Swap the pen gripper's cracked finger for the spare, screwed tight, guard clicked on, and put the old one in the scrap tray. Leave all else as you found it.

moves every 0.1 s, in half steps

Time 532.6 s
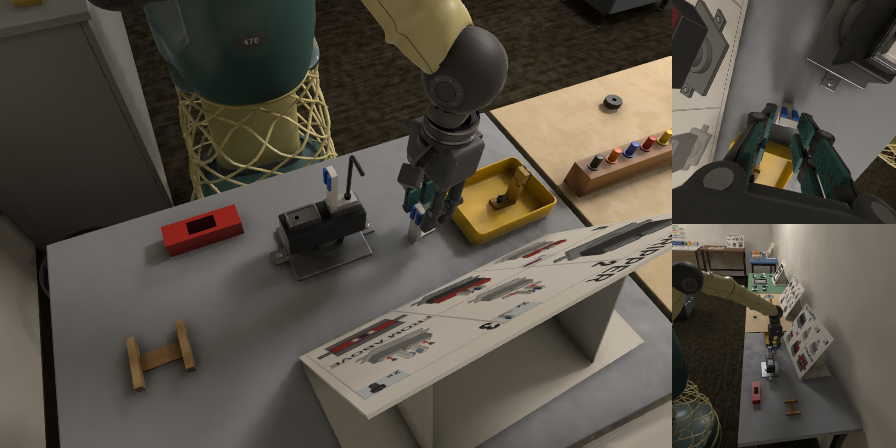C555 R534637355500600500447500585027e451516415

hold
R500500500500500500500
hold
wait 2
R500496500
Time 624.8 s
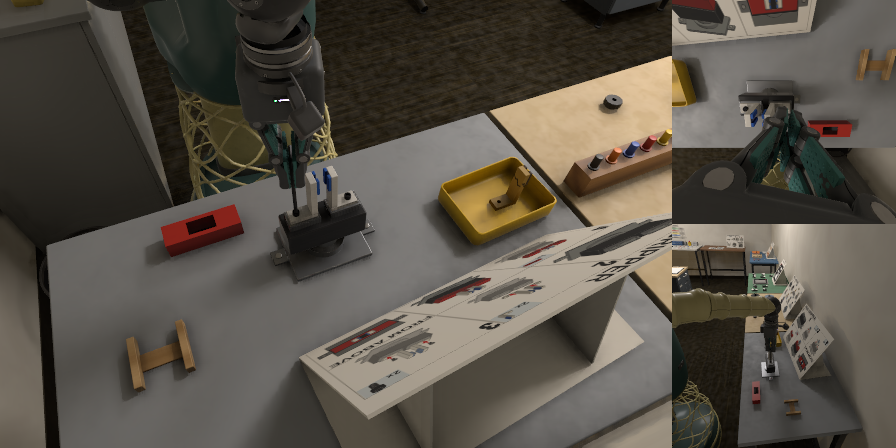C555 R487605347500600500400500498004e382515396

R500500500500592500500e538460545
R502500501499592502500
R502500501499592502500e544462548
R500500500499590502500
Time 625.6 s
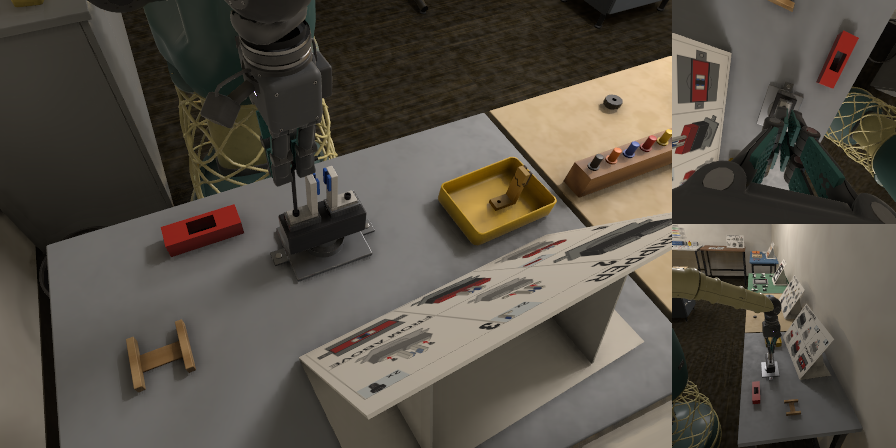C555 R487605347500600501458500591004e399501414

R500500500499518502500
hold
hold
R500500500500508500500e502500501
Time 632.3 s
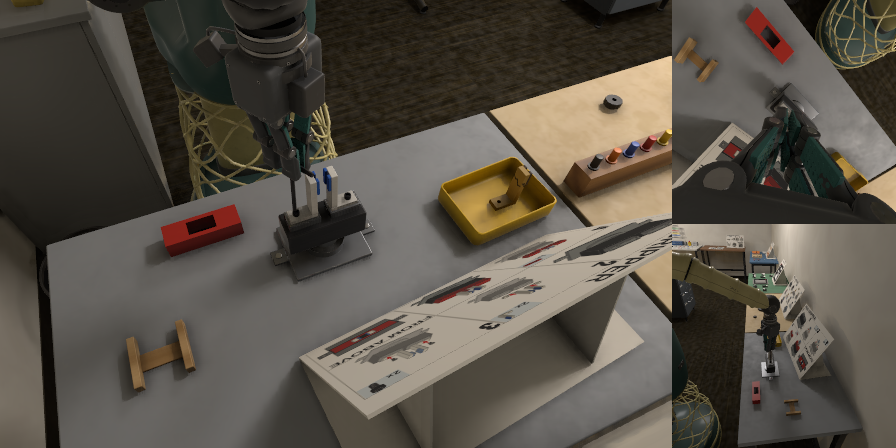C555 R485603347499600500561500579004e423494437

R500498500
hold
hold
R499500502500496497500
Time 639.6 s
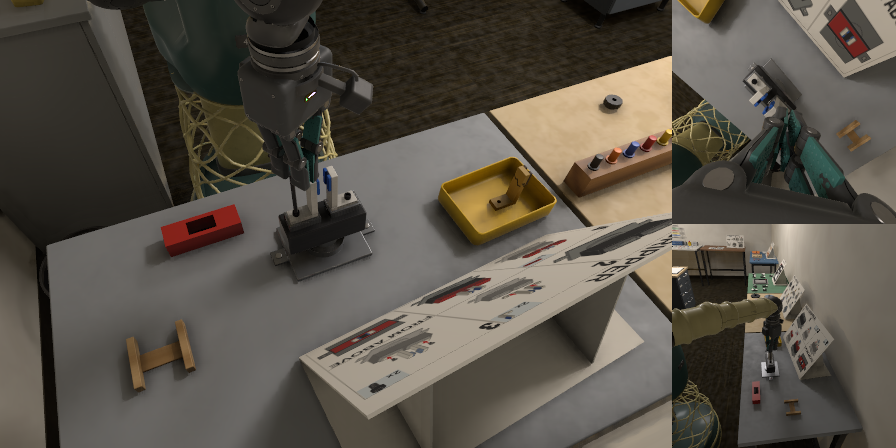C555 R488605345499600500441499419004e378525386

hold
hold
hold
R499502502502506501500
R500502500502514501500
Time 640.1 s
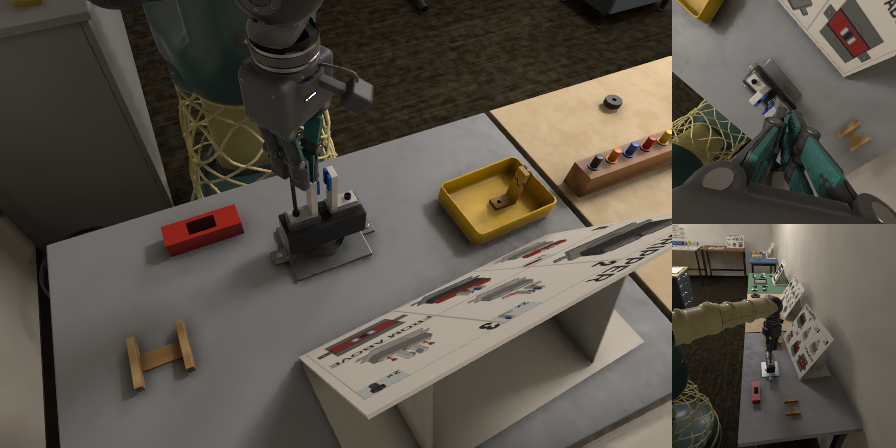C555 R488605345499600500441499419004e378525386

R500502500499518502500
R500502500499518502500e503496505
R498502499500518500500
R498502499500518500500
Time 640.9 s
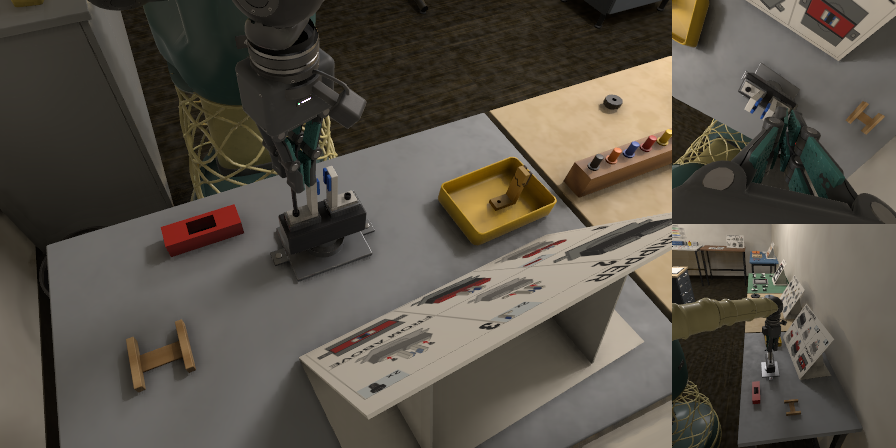C555 R487605345498600500423499436004e380522389

hold
hold
R500502500499510502500
R500502500499520502500
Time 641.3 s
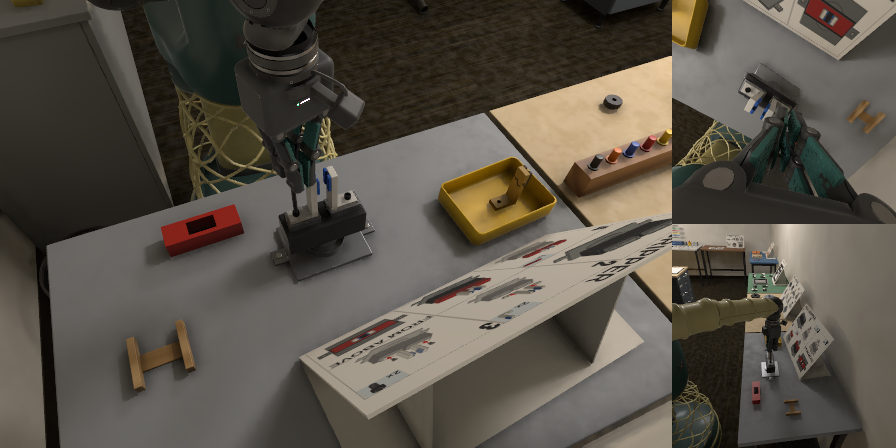C555 R487605345499600501421499439004e380522389

R500502500500524500500
R500502500500524500500e503492505
R498502499500524500500
R498502499499524502500
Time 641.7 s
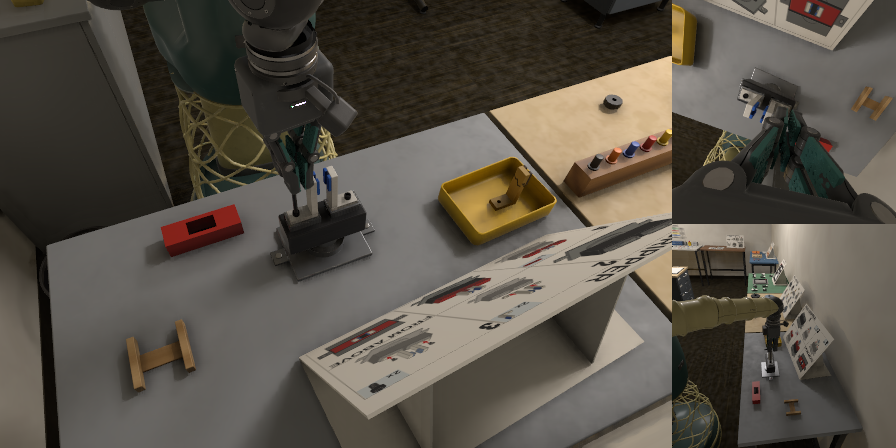C555 R487605345499600501412500453004e381520390

R500502500499516502500
hold
hold
R499502502500512500500
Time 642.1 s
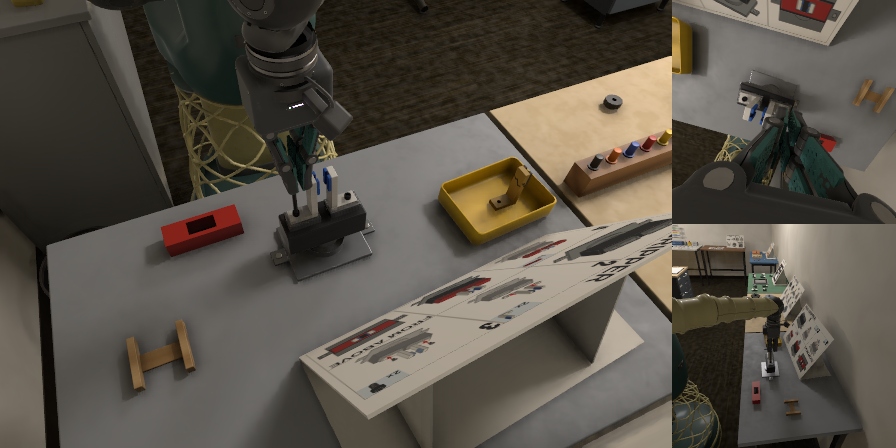C555 R487605345498600502409499459004e382519391

R499502502500520500500
R499502502499516502500
hold
hold
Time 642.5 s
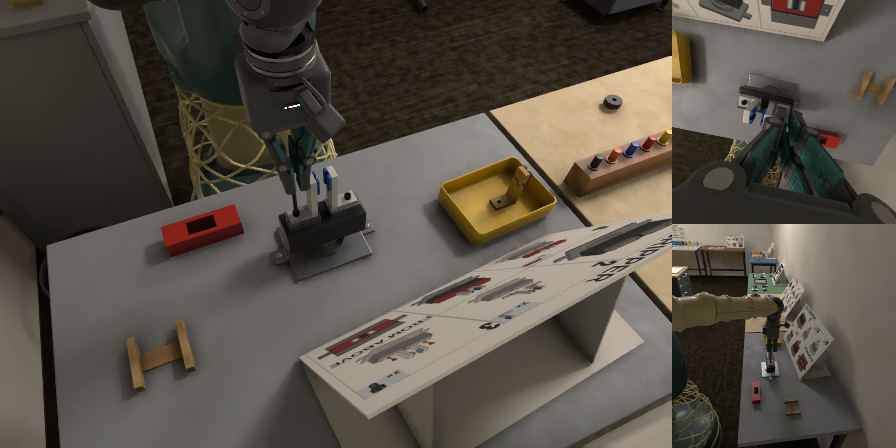C555 R487605345499600501406499467004e382517393

R500502500499508502500
R500502500499514502500e500498503
R500502500499516502500
R498502499500514500500
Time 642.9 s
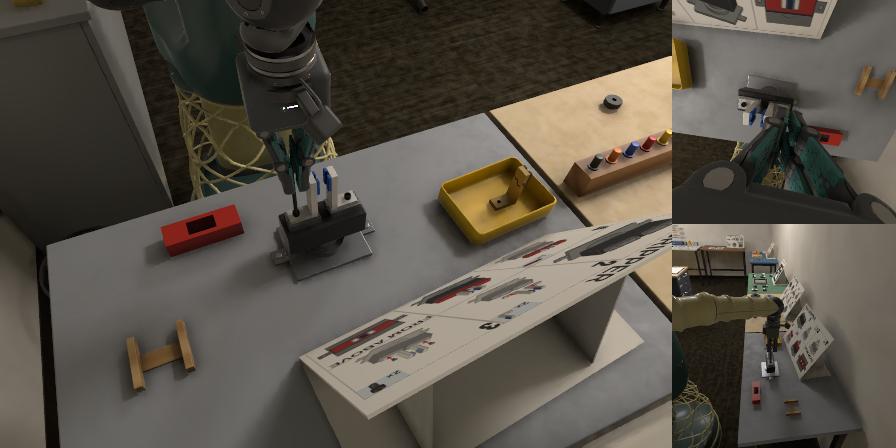C555 R487605345499600502404499474004e382517393

hold
R499502502497506500500
hold
hold
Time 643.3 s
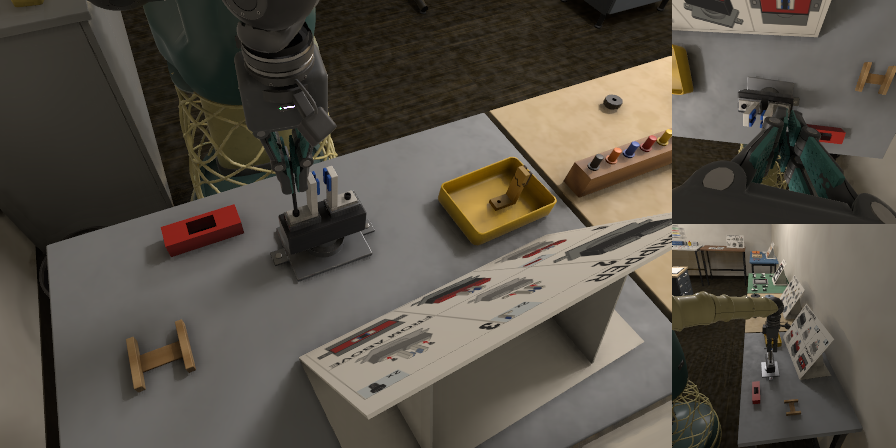C555 R487605345499600501403500477004e382517393

R502502501499492502500
R502502501499484502500
R502502501499488502500
hold
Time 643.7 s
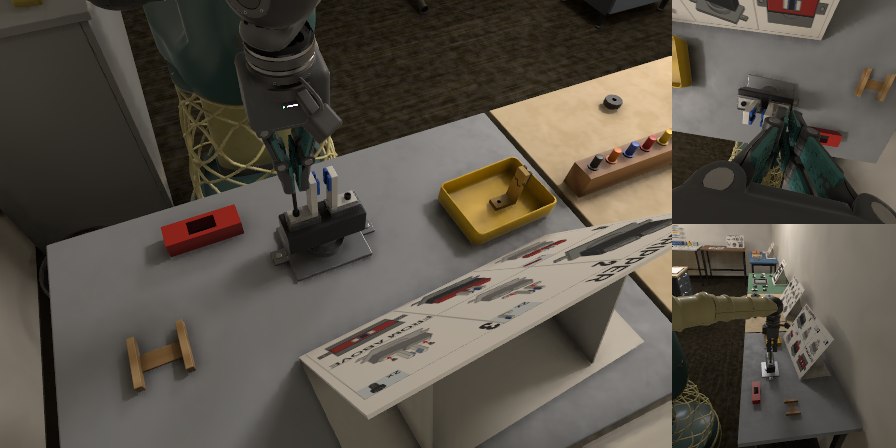C555 R487605345499600501405499470004e382517393

hold
R500502500500506500500
R500502500500514500500
R500502500500518500500
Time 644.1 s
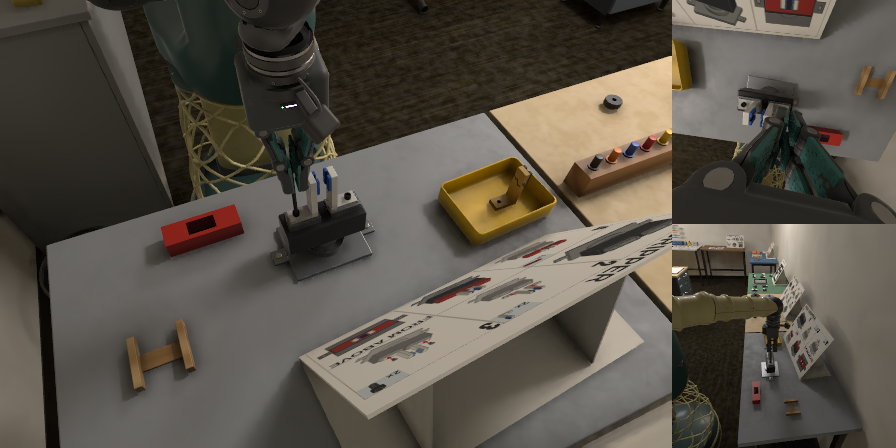C555 R487605345499600501403499474004e382517393

R500502500500520500500
R500502500499522502500
R500502500499520502500
R500502500499514502500
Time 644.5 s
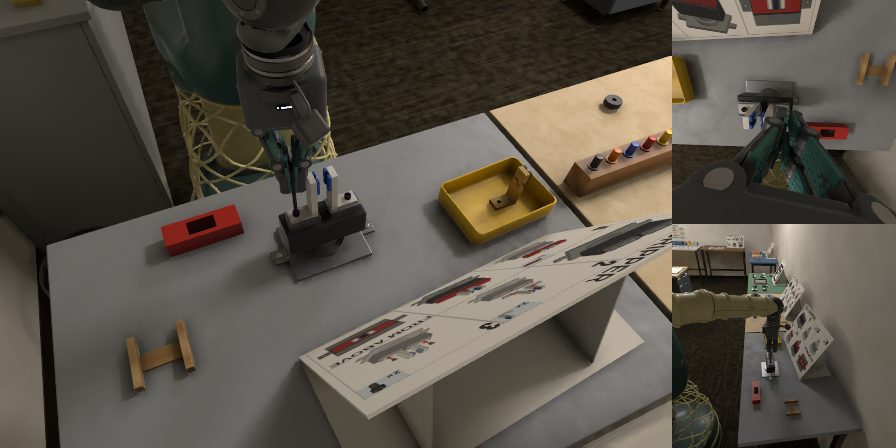C555 R487605345499600502401499487004e384515395

hold
hold
R500502500499510502500e502500501
R500502500499516502500
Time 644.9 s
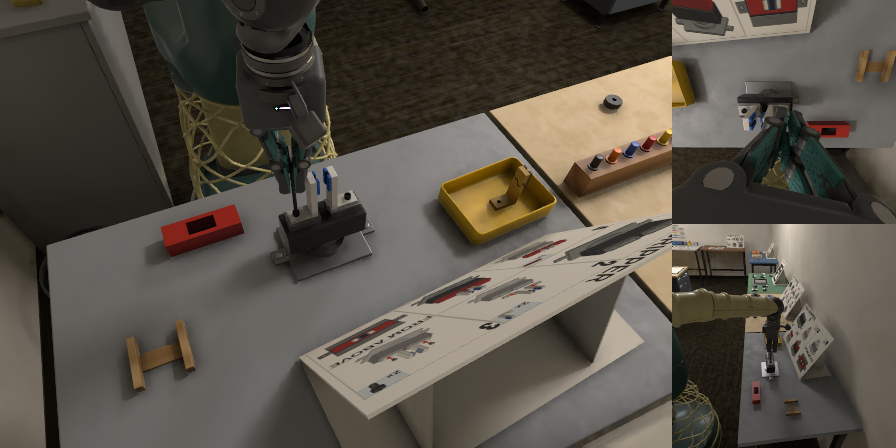C555 R487605345499600502401499489004e384515395

R498502499499520502500
R499502502499518502500
R499502502499512502500
hold
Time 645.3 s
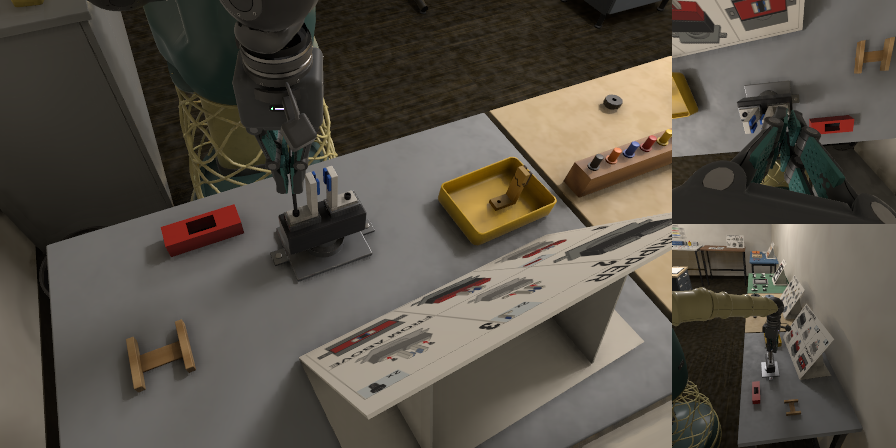C555 R486605345499600502400499500004e384514396

hold
R500502500499510502500
R500502500499516502500
R500502500499518502500
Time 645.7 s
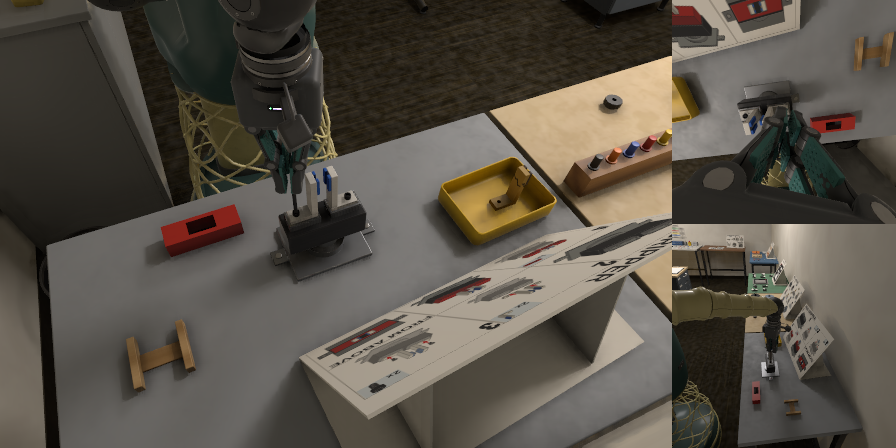C555 R486605345500600502400499505005e385513397

R499502502499516502500
R499502502499512502500
hold
hold
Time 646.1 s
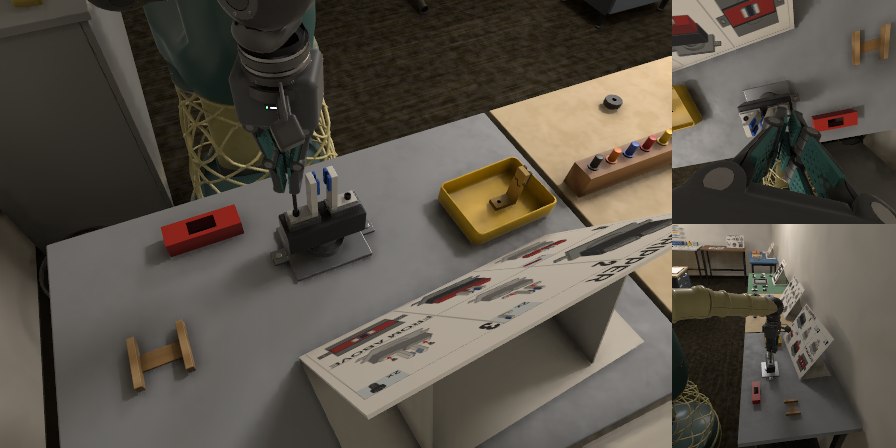C555 R486605345500600502401500511005e385512398

R500502500499496502500
R502502501499488502500
R502500501500486503500
R500500500502486501500e495510488
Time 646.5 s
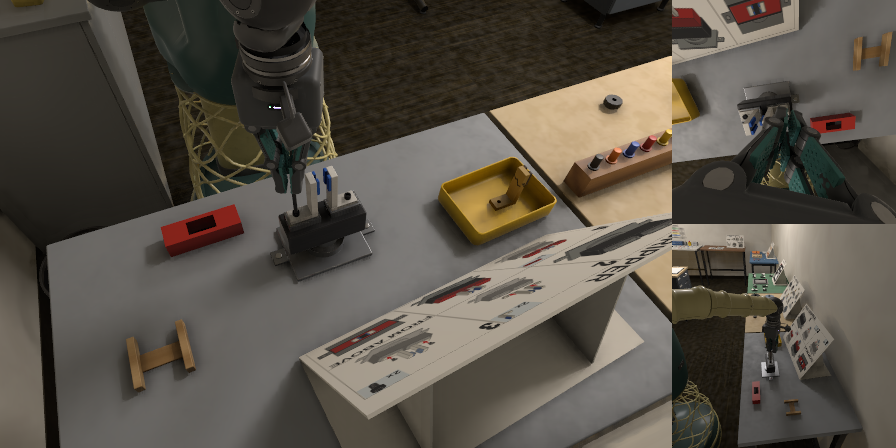C555 R486605345499600501400499504004e385513398

R500500500500490500500
R500500500500496500516
hold
hold
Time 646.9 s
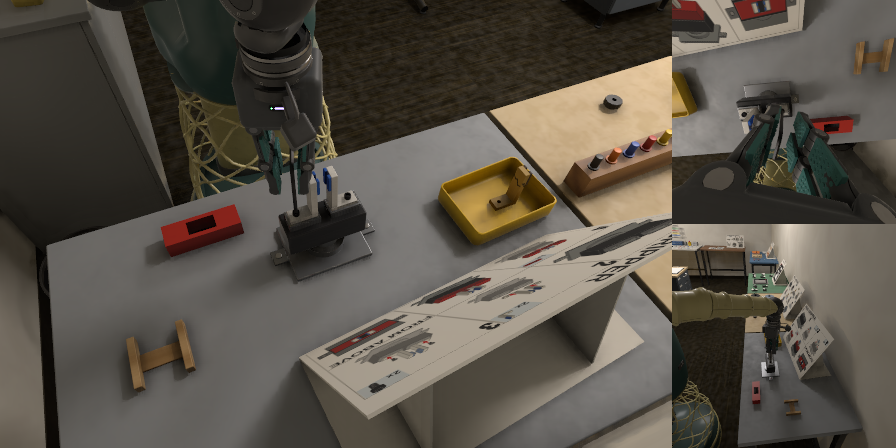C555 R486606345499600502400499499022e384514396

hold
hold
hold
R500500506
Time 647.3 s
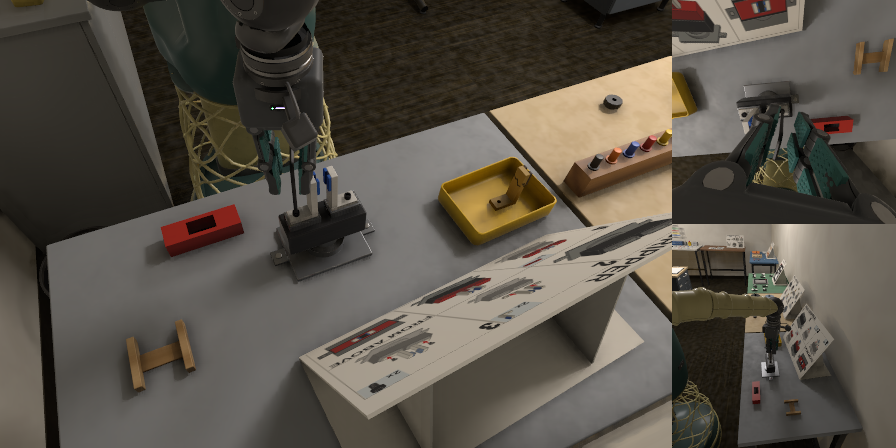C555 R486606345499600501400499499022e384514396

R501500511
R500498516
R500498518
R500500518
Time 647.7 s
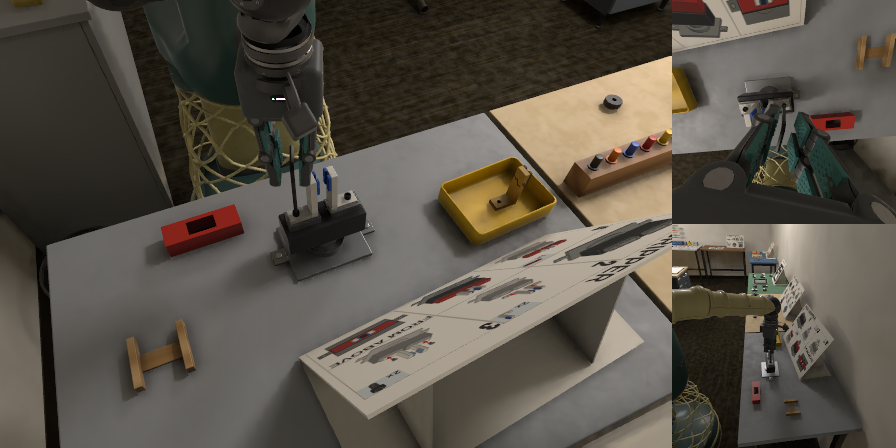C555 R486605348499600501400499499022e384513398

R501500517
R500500513
R499498510
hold
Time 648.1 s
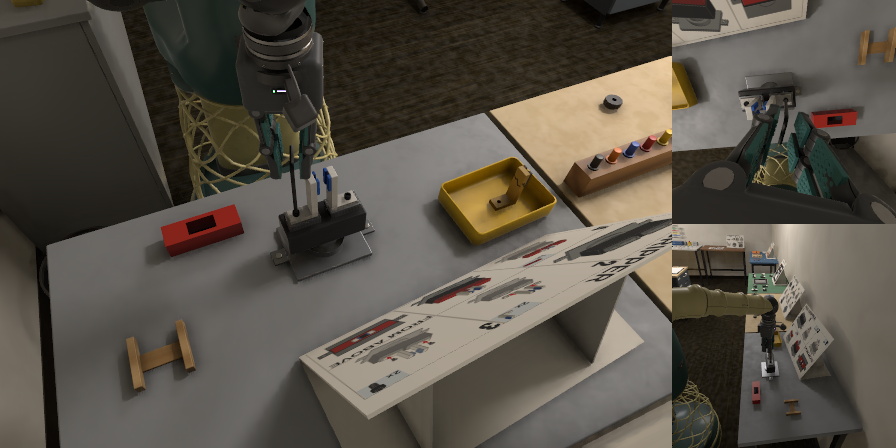C555 R486605350499600501400499499022e384512399

hold
hold
R500500500500500500478
hold
hold
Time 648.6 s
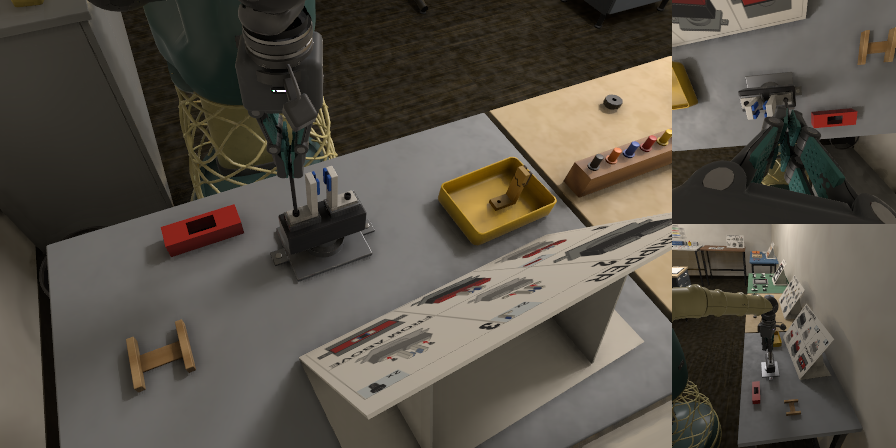C555 R486605351499600501400499499004e383512399

R502500501
hold
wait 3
R502502501500506500500
R502502501500514500500e504500501
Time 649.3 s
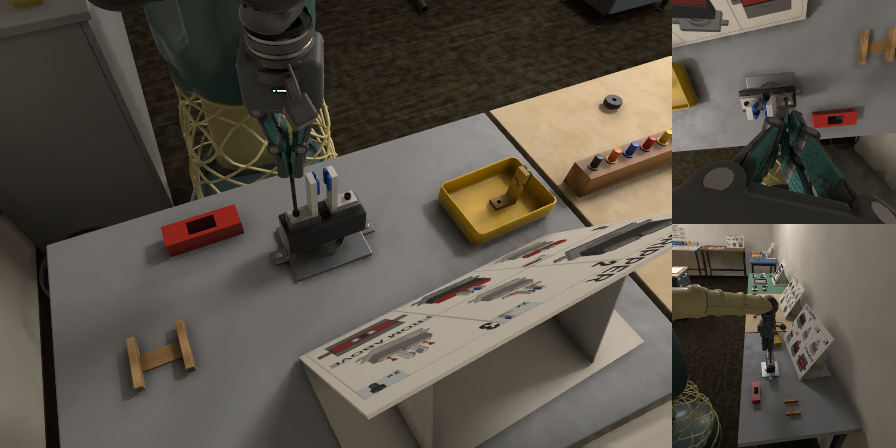C555 R486605351499600501400499499004e384511400

R503502500500518500500
R503502500500518500500
R502502501500514500500
R502502501
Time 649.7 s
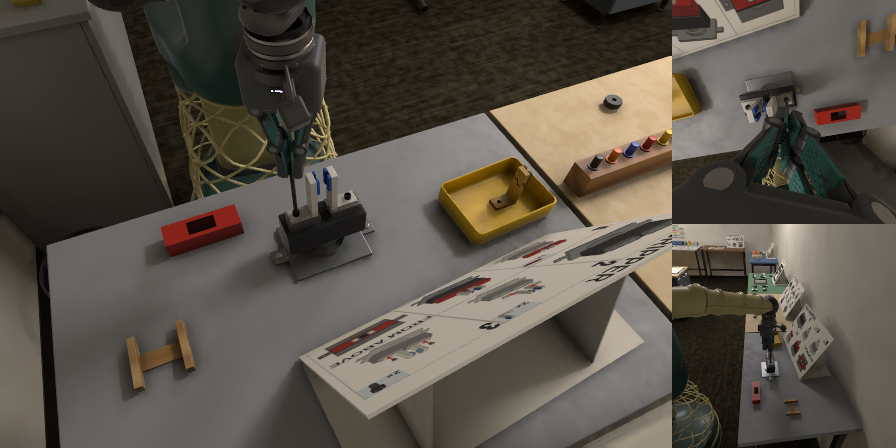C555 R487605351500600502400500508004e384511400

hold
hold
R503502500499514502500
R504502501499522502500
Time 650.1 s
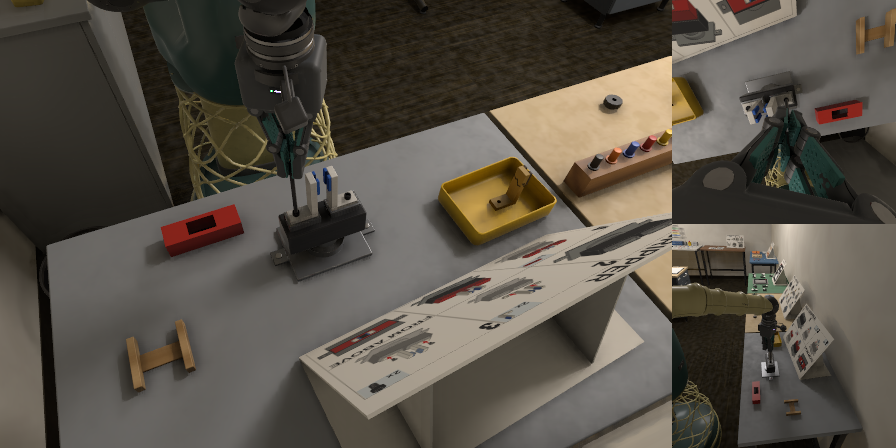C555 R487605350500600502401499514004e385511401

R503502500499518502500
hold
hold
R502502501499514502500
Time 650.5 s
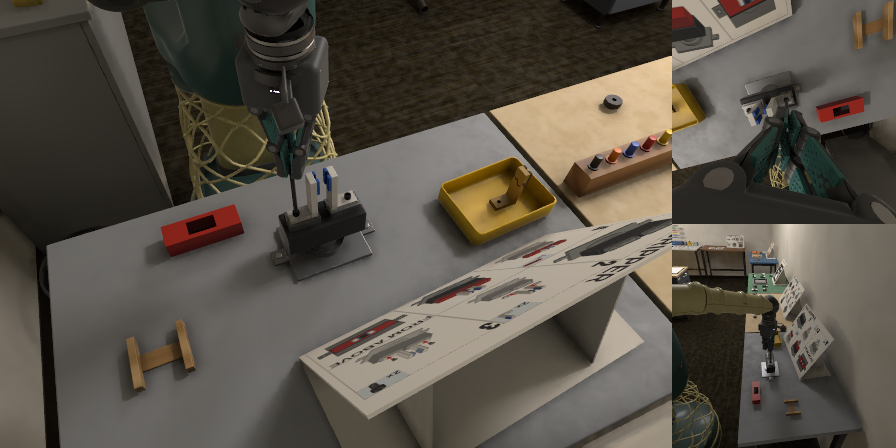C555 R487605350500600502402499517004e386510401

R504502501499522502500
R503502500499518502500
hold
hold
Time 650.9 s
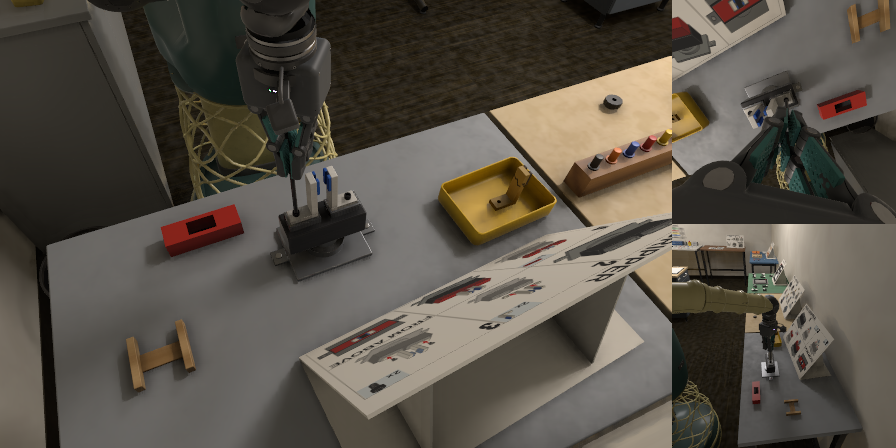C555 R487605350500600502403499525004e387509403

R502502501499512502500
R504502501499520502500
R504502501499522502500e511492509
R503502500499520502500
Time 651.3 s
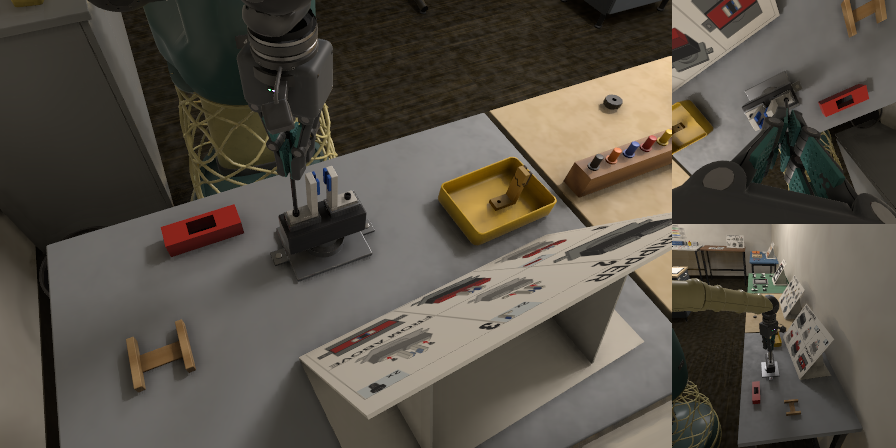C555 R488605350500600502406499534004e388508404

R502502501499516502500
R502502501
hold
hold
R502502501499500502500
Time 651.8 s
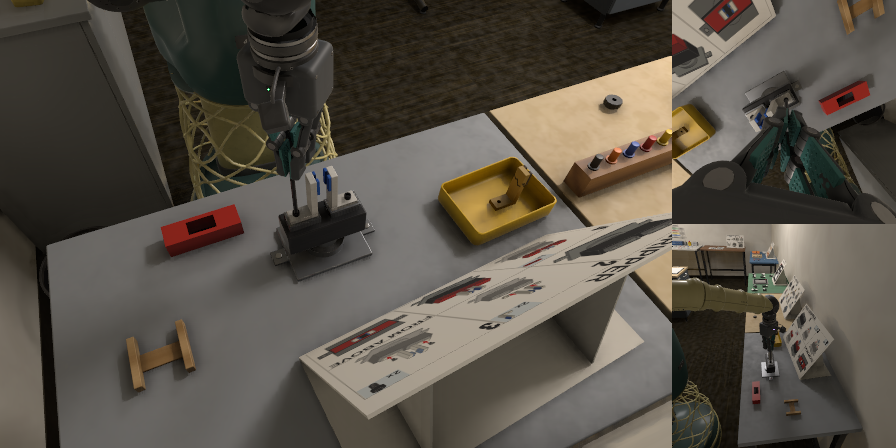C555 R488605350500600502407499537004e389508404

R500502503499494502500
R499502502500490500500
R499500502500488500500
hold
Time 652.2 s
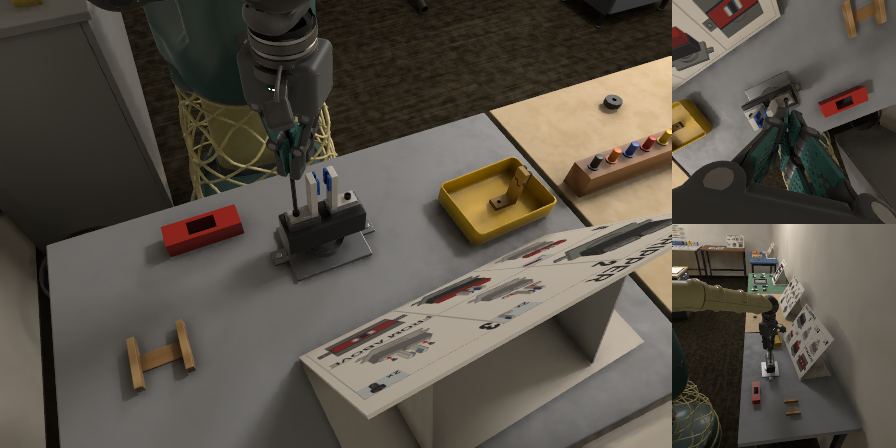C555 R488605350500600501405499532004e388508404

R500500500502498501528
hold
hold
hold
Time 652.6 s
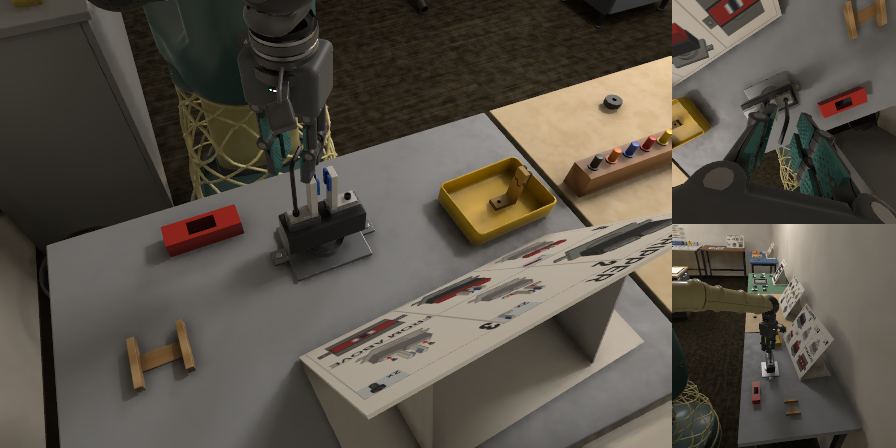C555 R488605350499600502405499530034e388508404

hold
R502494501
R502490501
R500482500
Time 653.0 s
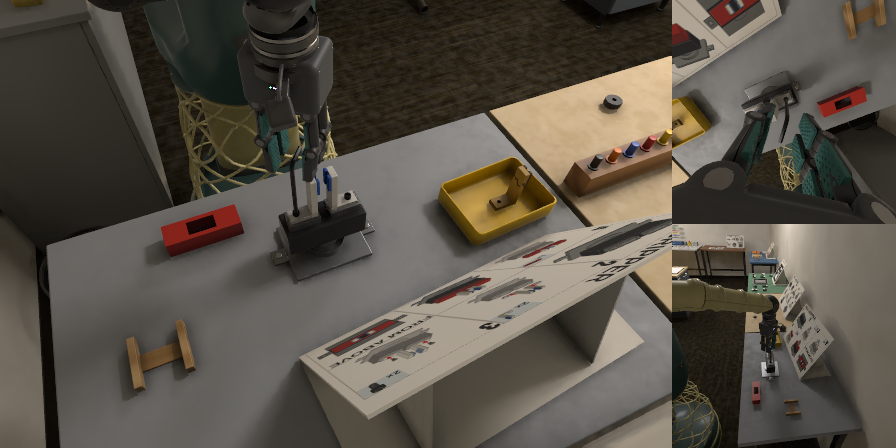C555 R488605350499600502405499530034e388508404

R500476500
R500472500
R500474500e492498503
R500480500
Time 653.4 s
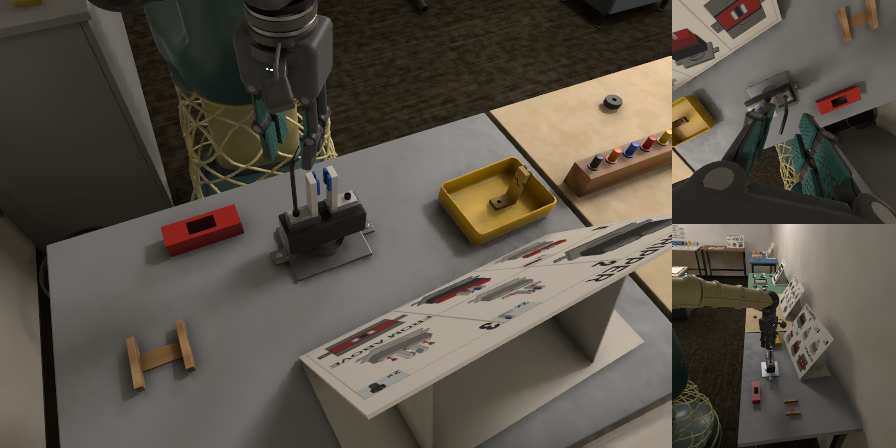C555 R488599350499600502405499530034e387507405

R501486498
R502492501
R502496501
hold
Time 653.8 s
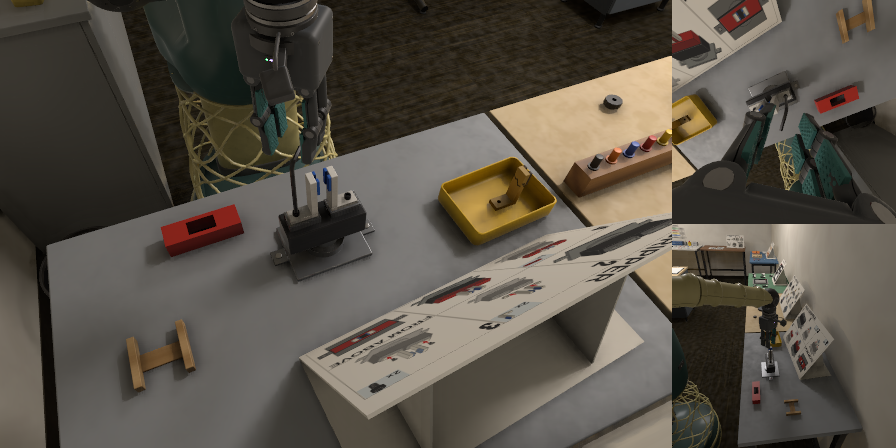C555 R488597350499600502405499530034e387507406

hold
R499500502497494497500
R496500502494490498500
R492500501493486496500
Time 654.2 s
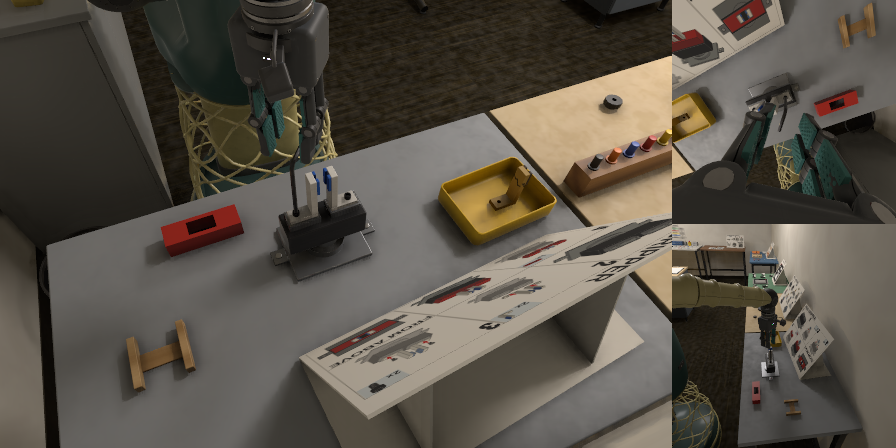C555 R487597350500600500404500526034e386507406

R492500501490480494497
R487500500488474492500
R484500500485470493500e452506501
R486502498484468491500e448508500
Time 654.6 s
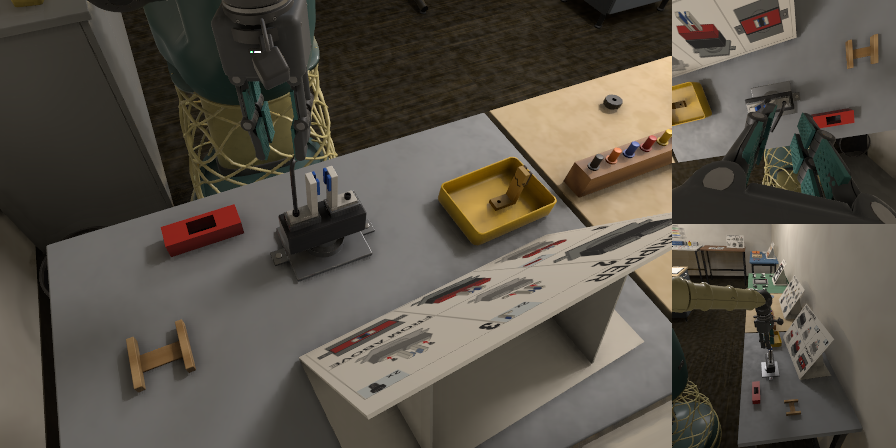C555 R485597350506599491401507508031e378507407

R486502498484468491500e446508501
R484500500484470491500e446510501
R486500501484470491497
R484500500484468491500
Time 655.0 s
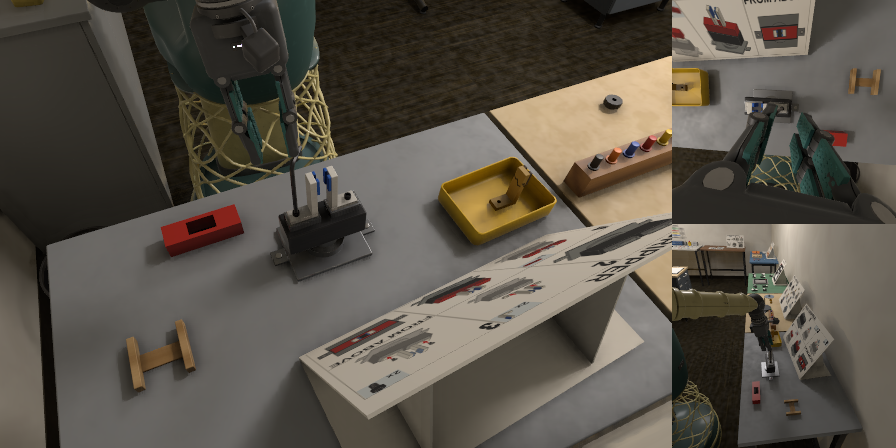C555 R481598350517597481403513480028e367509407

R484502500484468491500
R486502498484470491500
R487502500485470490500
R489502501485468490500e441530489
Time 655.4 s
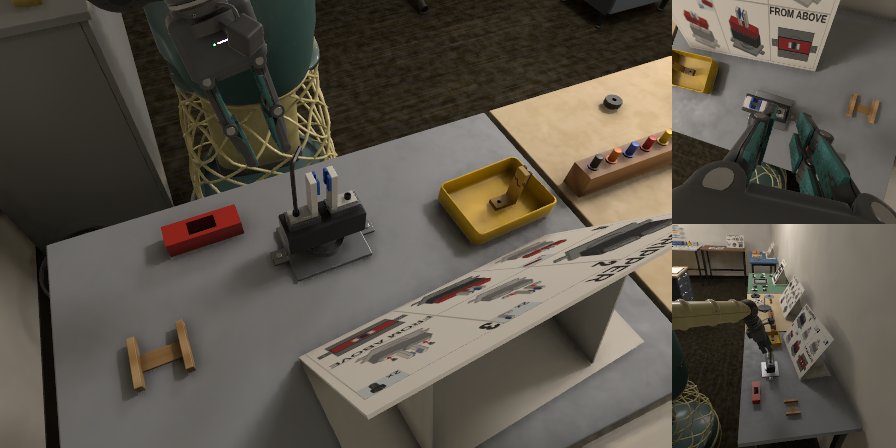C555 R478598350529592475411516456028e355513407

R490506499484468491500e444534486
R493508499484470491497
R497512500484470491500
R499512502484470491500
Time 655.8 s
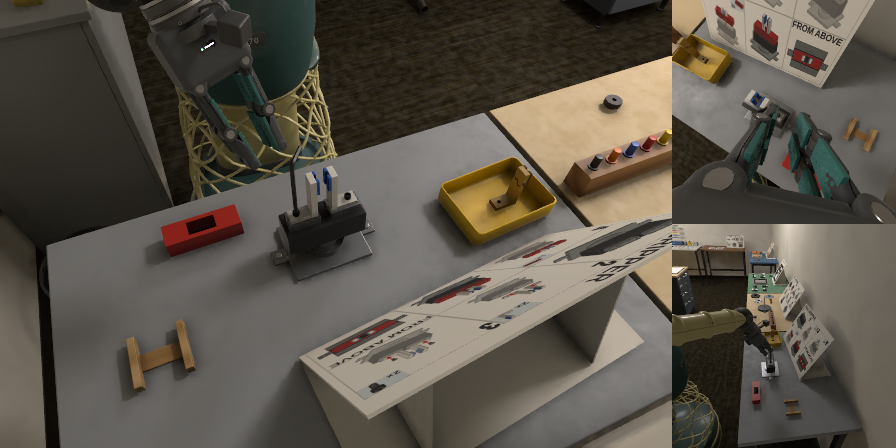C555 R476600350541587471425514435025e344520405

R500514500485470493500
R500516500487470491500
R503518500485470490500e458548475
R502516501484470491500e460550476
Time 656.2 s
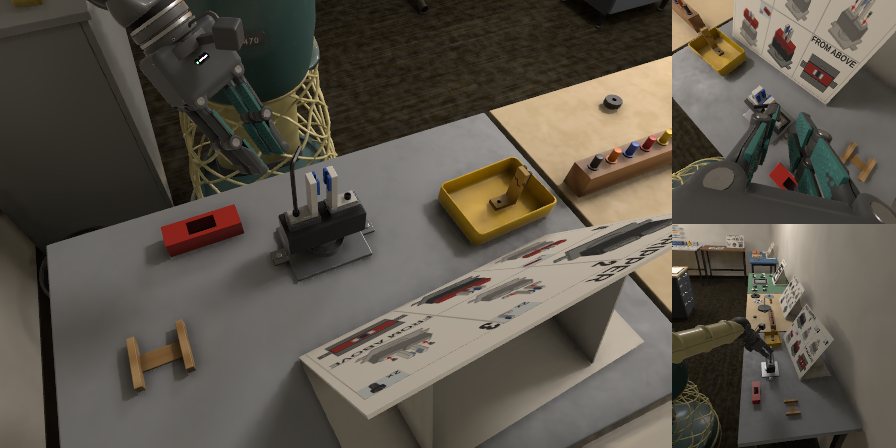C555 R477604349552581472442509419025e336528400

R502516501484470491497
R502516501485470490497
R500516500487470491500
R500516500488474492500
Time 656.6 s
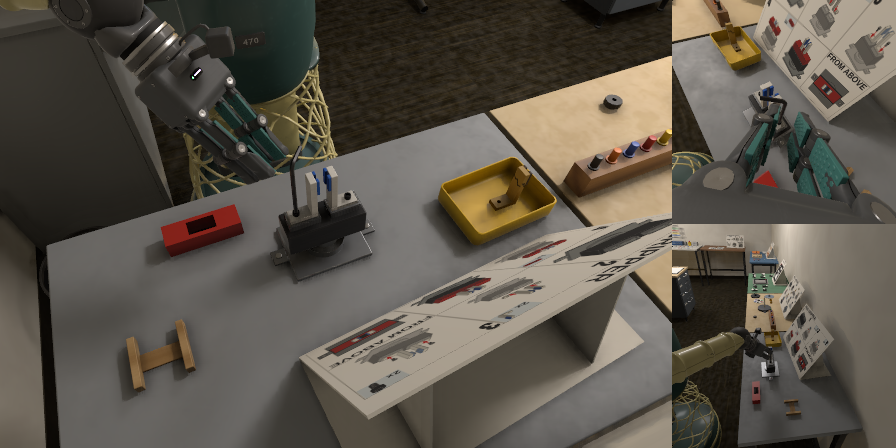C555 R476607349563574476462503407022e328539396

R502512501490480494500
R503508503491484495500
R502506501494488498500
hold
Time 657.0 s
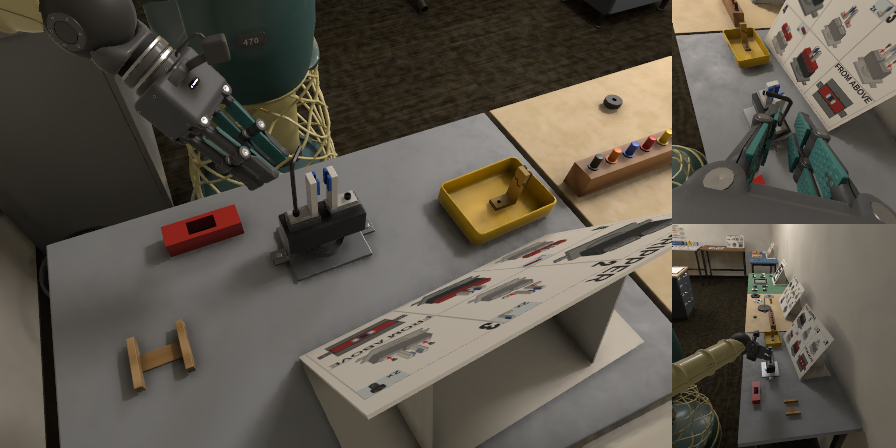C555 R477609349567571479472498404022e325545393

R500500500498498499500
hold
hold
hold
R503502500
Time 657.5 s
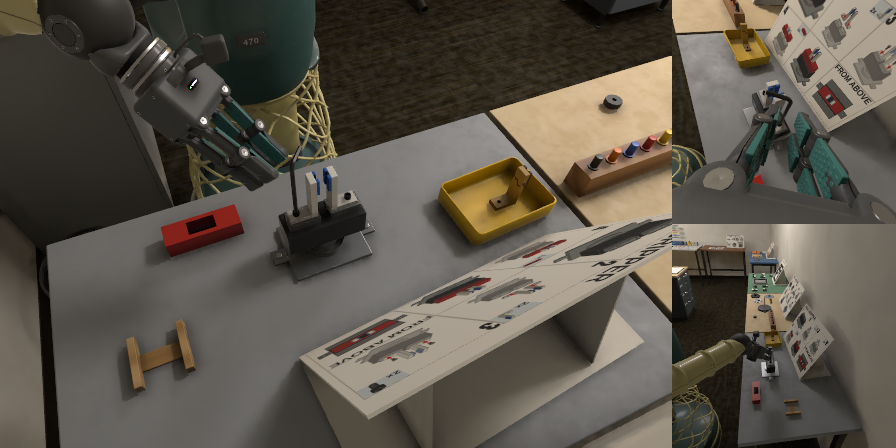C555 R477609349568571479473498404022e324546393

R507504498
R510508498
R513510498502500501497
R513510498
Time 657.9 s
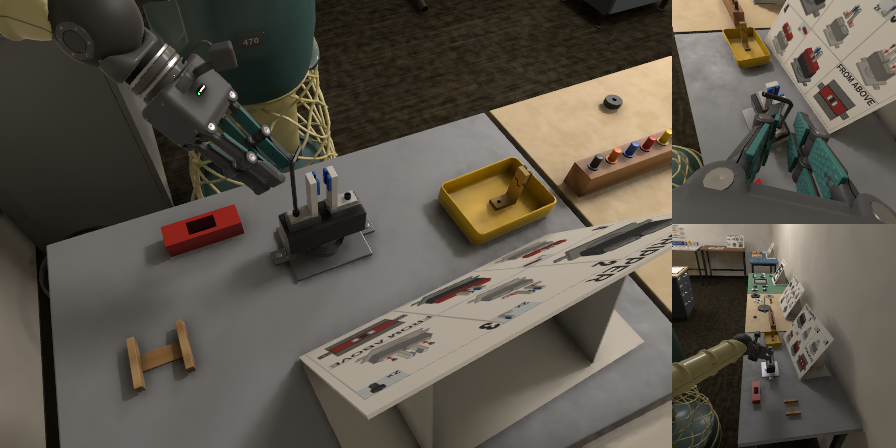C555 R478611349567571480473498404020e326545392

R513510498500498500497
R511512499
R511510499
R510508498
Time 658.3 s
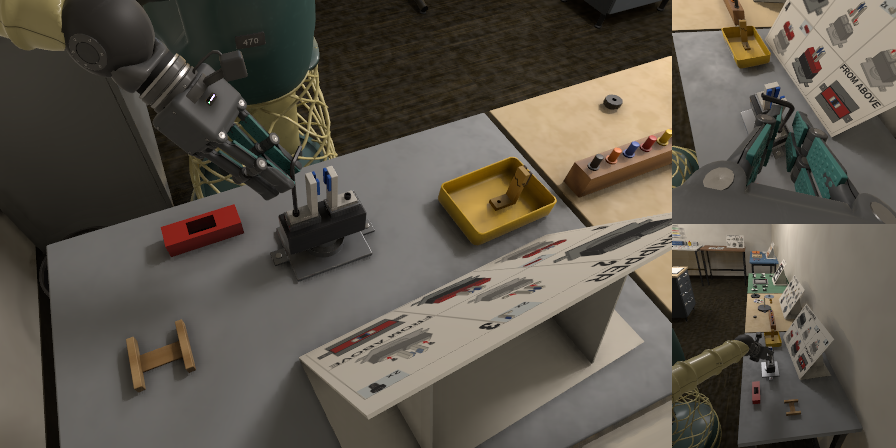C555 R481613348568571480474498404017e329545390

R507506498
hold
hold
R502500501500500500483
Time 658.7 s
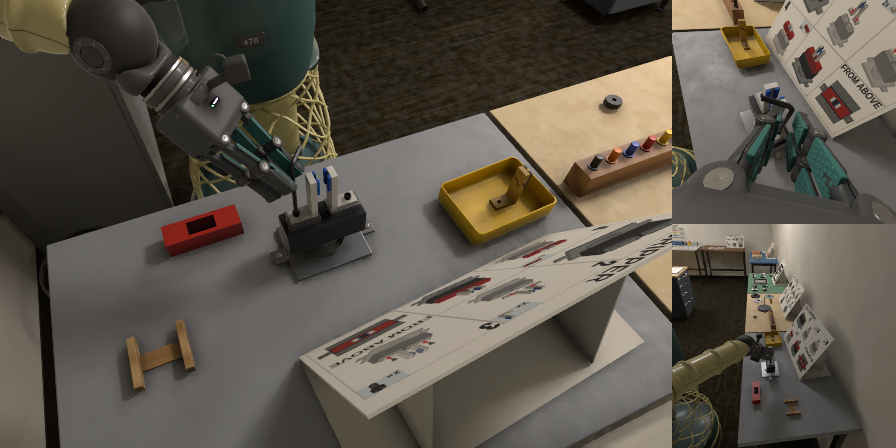C555 R482614348568571480474498404017e330545390

hold
hold
R500500500
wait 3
R500498500
